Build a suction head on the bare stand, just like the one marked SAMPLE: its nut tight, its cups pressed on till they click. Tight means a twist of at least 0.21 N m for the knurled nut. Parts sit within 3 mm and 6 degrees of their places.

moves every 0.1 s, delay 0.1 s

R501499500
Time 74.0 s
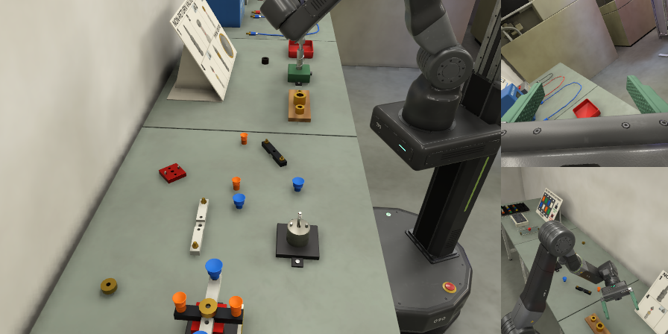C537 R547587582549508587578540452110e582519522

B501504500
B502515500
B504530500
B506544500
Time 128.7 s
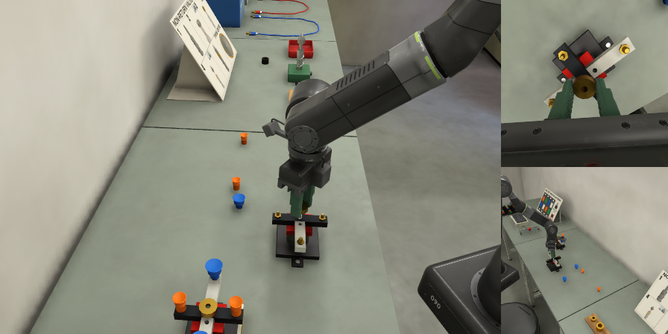C537 R525642402500600500562500578028e579515371

R501502499
R501505499
R501506499
R501505500
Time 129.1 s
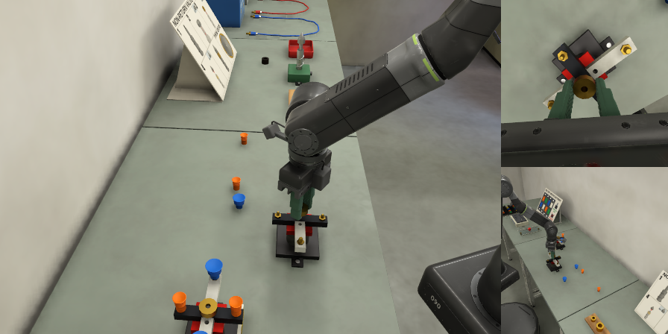C537 R525644402500600500562500578028e579515371

R501503500500504500500
R501502499500522500500
R501501499500542500500
R501500499500551500500
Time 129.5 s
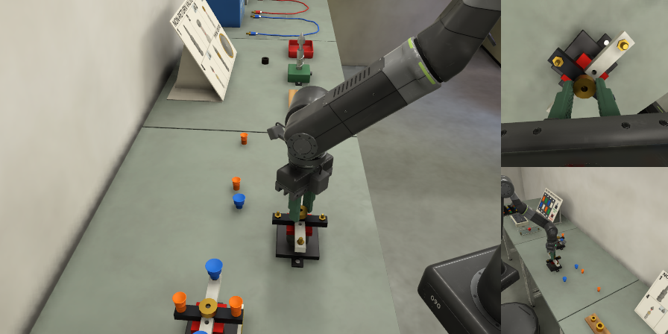C537 R525645402500600500579500562028e577516372

R501500499500553500500
R501500499500553500500
R502500499500553500500
R502500500500553500500
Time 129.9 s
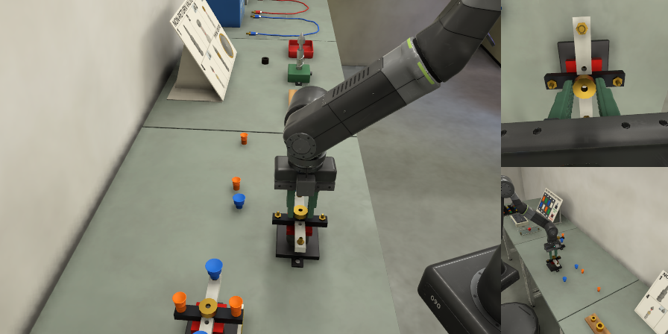C537 R525645402500600500599500486028e577516372

R502500499500553500500
R502500499500553500500
R503500499500553500500
R503500499500553500500
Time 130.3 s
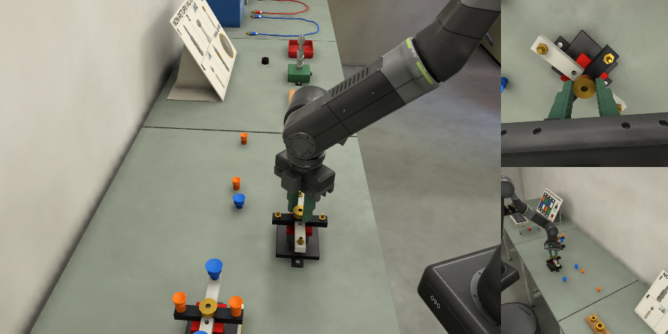C537 R525645402500600500559500419028e577516372

R503500499500553500500
R503500499500553500500
R503500498500553500500
R503500498500553500500
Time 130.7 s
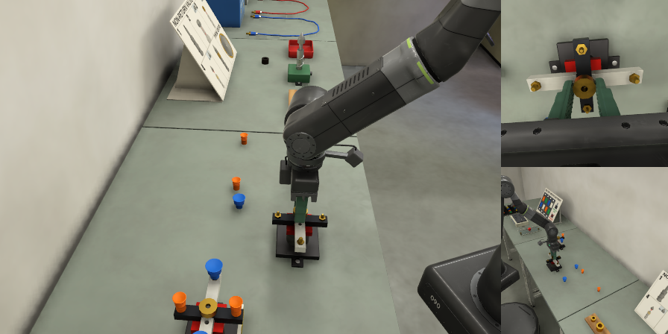C537 R525646403499600500482500402028e577516372

R503500498499553499500
R503500498499553499500
R503500498499553500500
R503500497500553500500
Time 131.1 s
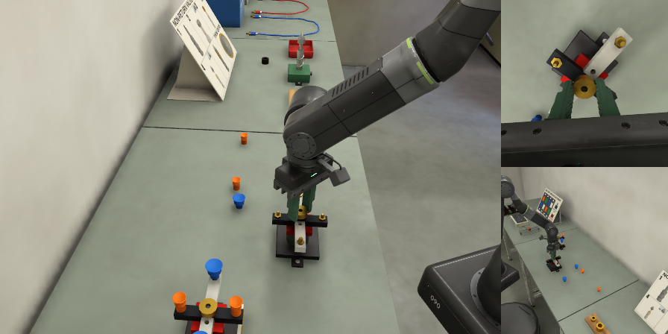C537 R525646403500600500417500445028e577516372

R503500497500553500500
R502500498499553500500
R502500498499553500500
R502500498500553500500
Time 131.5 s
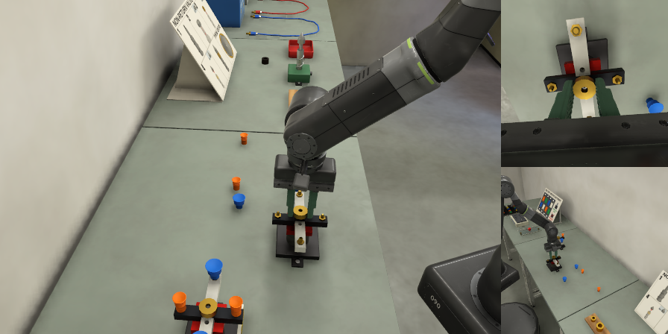C537 R525646403500600500402500522028e577516372

R502500498500553500500
R502500498500553500500
R502500498500553500500
R502500498500553500500
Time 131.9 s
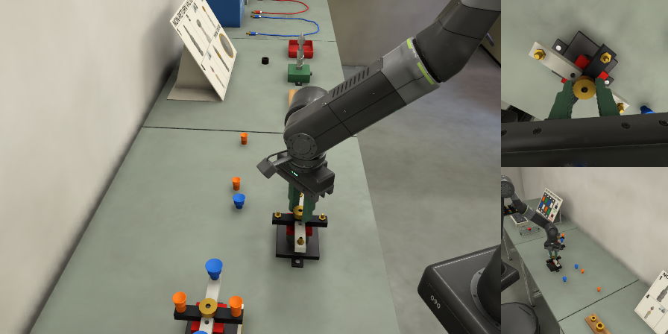C537 R525646403500600500448500585028e577516372

R502500498500549500500
R502500498500530500500
R502500498500511500500
hold
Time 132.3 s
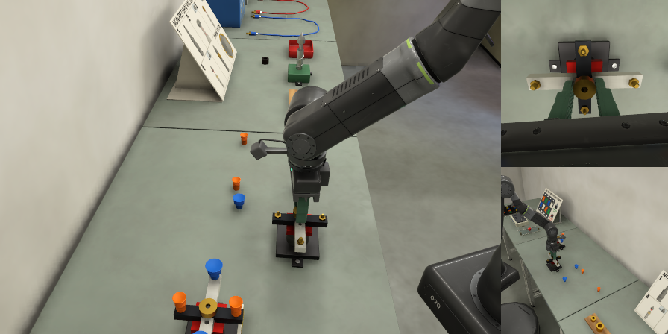C537 R525646403500600500502500600028e577516372

hold
R501499499500500500500
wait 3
R501499499500499500514
R501499499500499500510
R502500498
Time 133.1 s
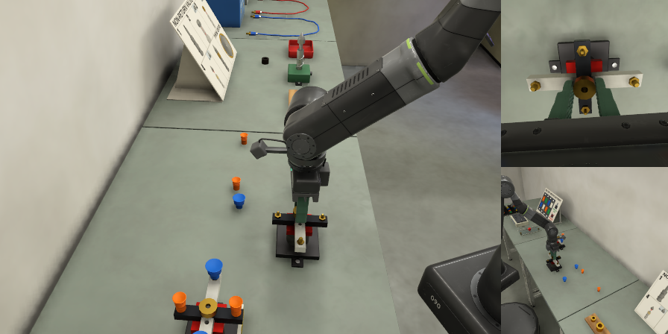C537 R525646403500600500503500600028e577516372

hold
R501499499
hold
R501499500500498500500
R501499500500481500500
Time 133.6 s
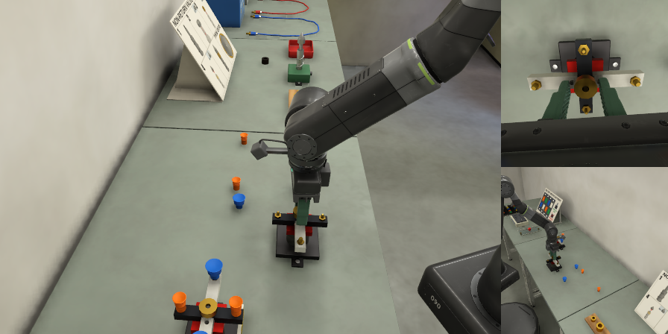C537 R525646402500600500503500600038e577516372

R500500499500459500500
R500500499500448500500
R501499499500446500500
R501499500500445500500
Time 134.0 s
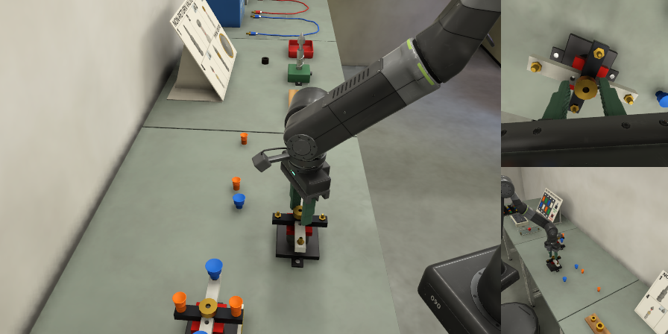C537 R525646402500600500454500589038e577516372

R501500500499445500500
R501500500499445500500
R501499499500445500500
R501499499500445500500
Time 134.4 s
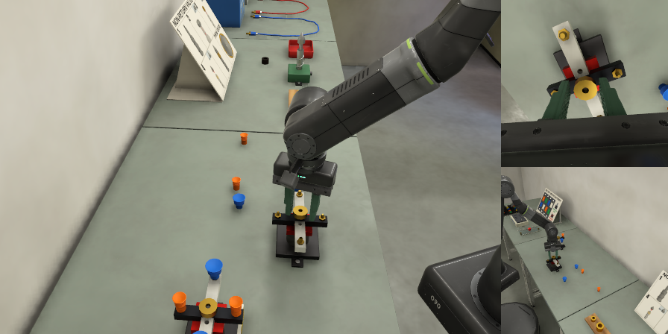C537 R525646402500600500403500525038e577516372

R501499499500445500500
R501500500500445500500
R501500499500445500500
R501499499500446500500
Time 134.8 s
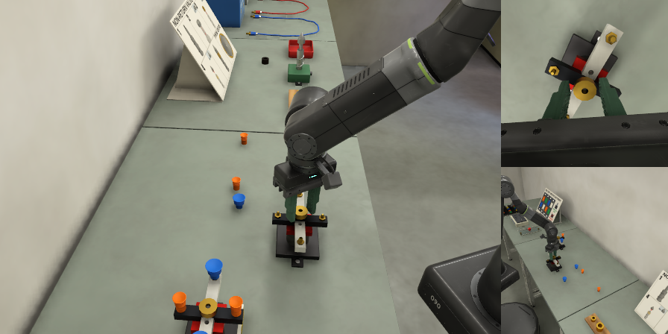C537 R525646402500600500417500445038e577516372

R501499500500445500500
R501499500500445500500
R500500499500445500500
R500500499500445500500
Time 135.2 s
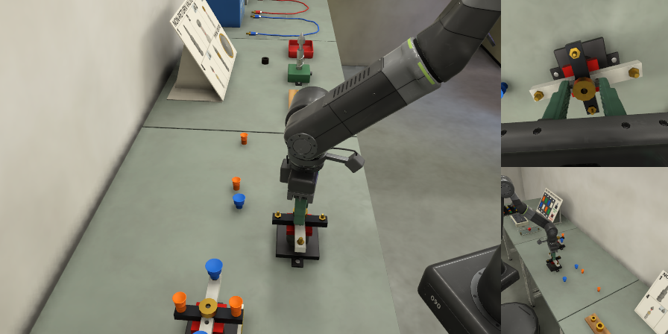C537 R526646402500600500485500401038e577516372

R501499500500445500500
R501499500500445500500
R501499499500445500500
R501500499500446500500
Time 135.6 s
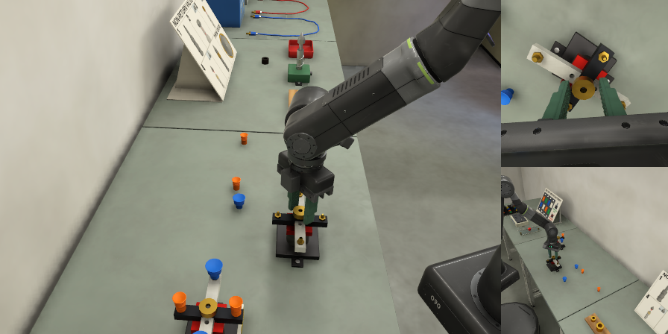C537 R525646402500600500564500423038e577516372

R501500499500446500500
R501499500500445500500
R501499500500445500500
R501499500500445501500
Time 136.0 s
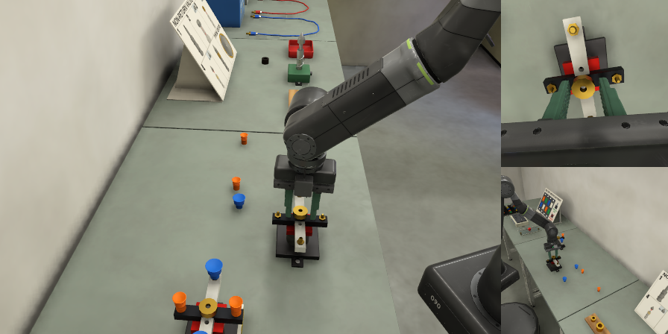C537 R525646402501600500600499495038e577516372

R501500499500445501500
R501500499500445500500
R501499499500447500500
R500499500500464500500
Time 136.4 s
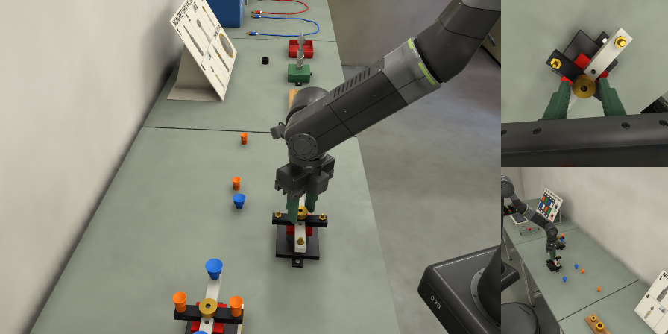C537 R526646402500600500571500571038e577516372

R501499500500486500500
hold
R501500499500500500462
hold
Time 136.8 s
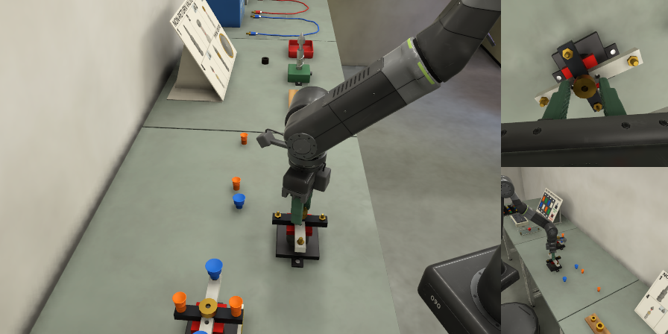C537 R525646402500600500544500590038e577516372

hold
hold
hold
hold
R501499499500502500500
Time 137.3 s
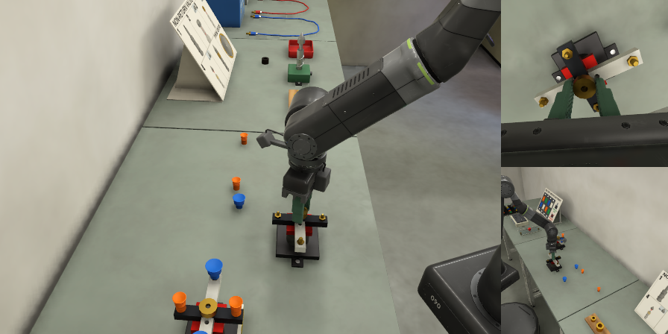C537 R525646403500600500544500590029e577516372

R501499499500519500500
R501499499500541500500
R501499499500552500500
R501499499500554500500
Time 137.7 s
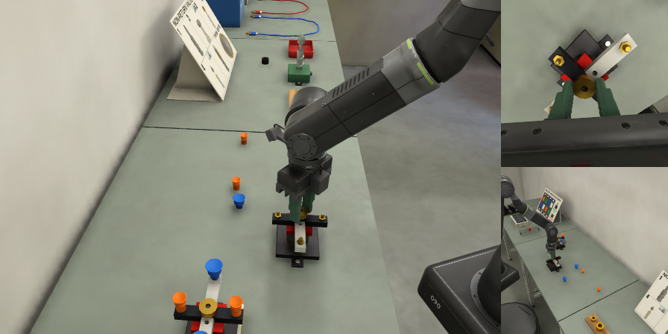C537 R525646402500600500576500565029e577516372

R501499499500555500500
R501499500500555500500
R502499500500555500500
R502499500500555500500
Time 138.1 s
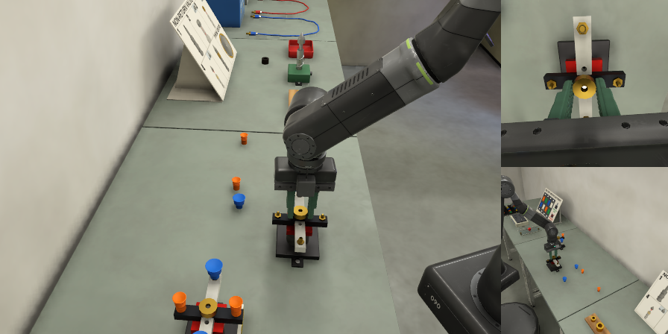C537 R525646402500600500599500487029e577516372

R502499500500555500500
R503499500500555500500
R503499499500555500500
R503499499500555499500
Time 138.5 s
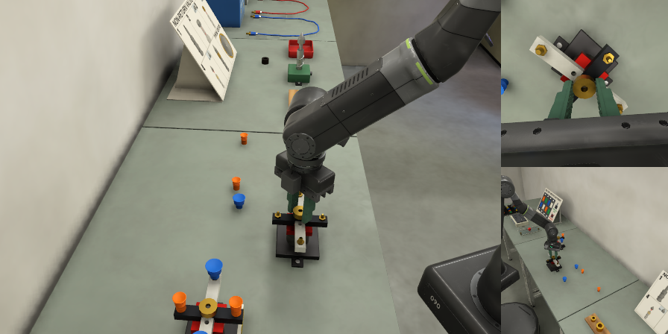C537 R525646402499600500557500418029e577516372

R503499499500555499500
R504499499500555499500
R504499498500555500500
R504499498500555500500
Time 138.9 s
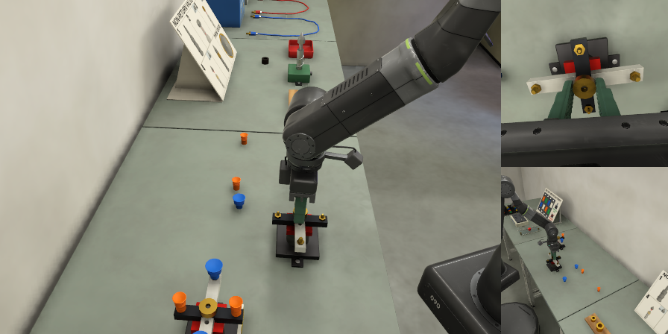C537 R525646403499600500477500403029e577516372

R503499498499555499500
R502499498499555499500
R502499498500555500500
R502499498500555500500
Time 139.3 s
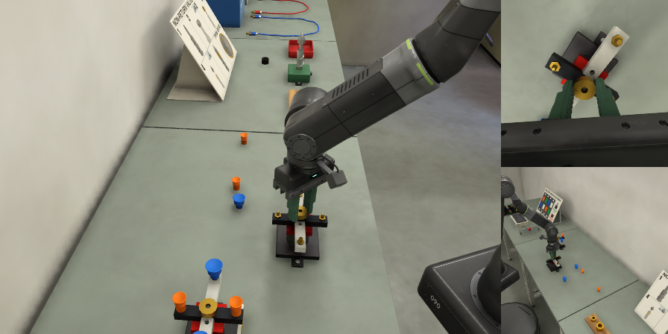C537 R525646403500600500412500452028e577516372

R502499498499555500500
R502499498499555500500
R502499498500555500500
R502499498500555500500
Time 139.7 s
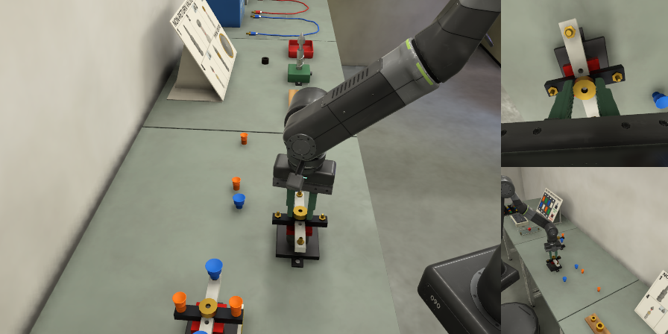C537 R525646403500600500406500533028e577516372

R502499498500555500500
R502499498500555500500
R502499498500555500500
R502499498500553500500
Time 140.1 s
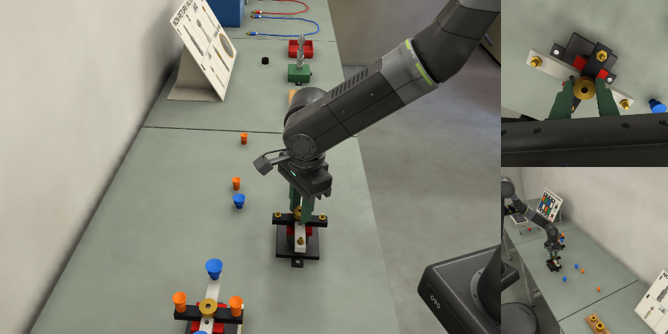C537 R525646403500600500461500592028e576516372

R502499498500536500500
R502499498500514500500
hold
hold
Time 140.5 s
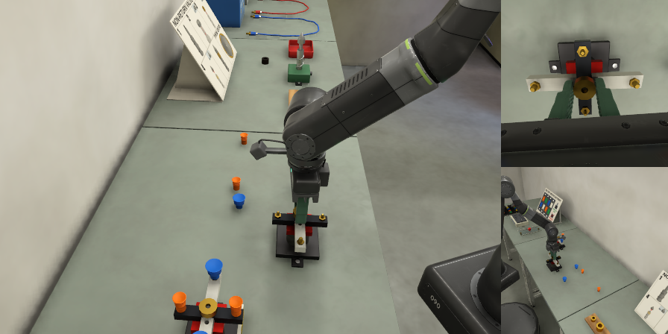C537 R525646403500600500503500600028e576516372

R501499499500500500500
hold
hold
hold
R501499499500500500500
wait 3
R501499499500500500514
R501499499500500500510
hold
hold
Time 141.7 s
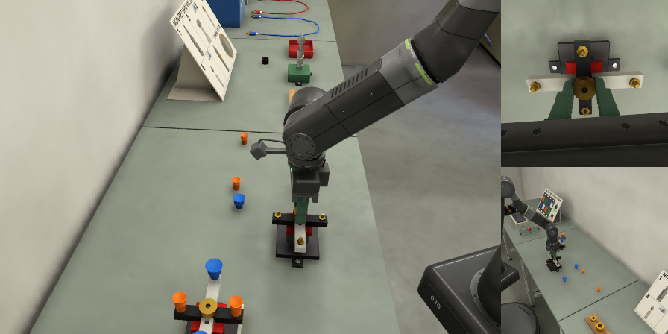C537 R525646403500600500503500600028e576517372

R501500500500497500500
R501500499500478501500
R502499499500457501500
R502499499500448500500
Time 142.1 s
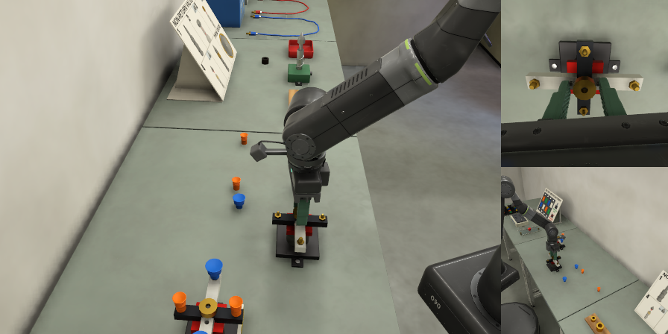C537 R525646403500600500489500599038e576516372

R501499499500446500500
R500499499500445500500
R501499499500445500500
R501500499500445500500
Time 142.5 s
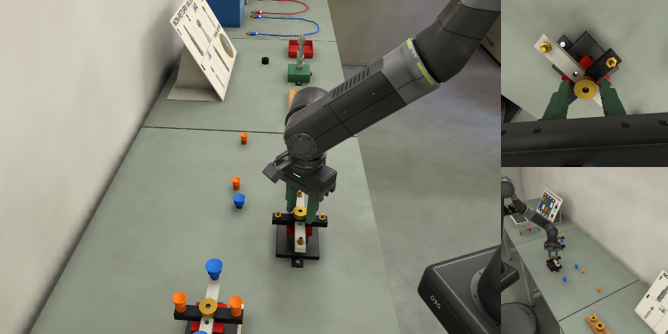C537 R525646402500600500421500561038e577516372

R501500500500445500500
R501499500500445500500
R501499499500445500500
R501499499500445500500
